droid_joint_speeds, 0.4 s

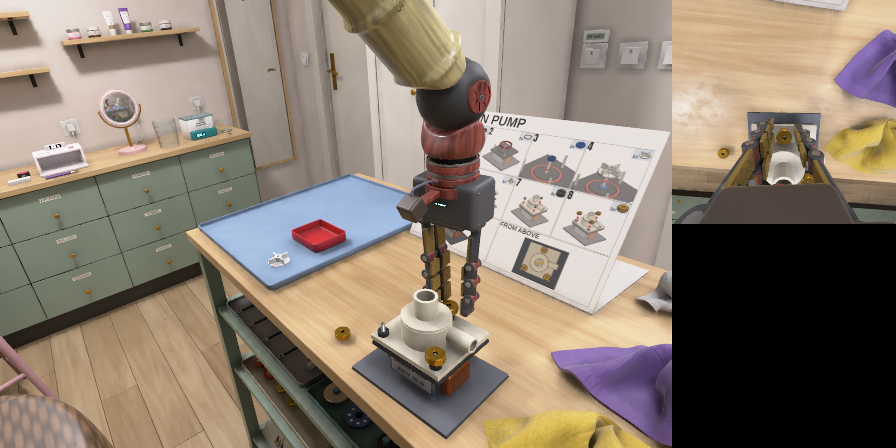R joints 7 21 30 85 0 43 -11, 631 -68 102, 1 0 -100, 8 -100 0, 32. Torso joints 255. Camera 209 -385 466, 54 73 -42, 77 -63 -11

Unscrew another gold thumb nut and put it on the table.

[0.03, -0.01, 0.01, 0.01, 0.03, -0.01, 1.67, 0.86, 0.000]
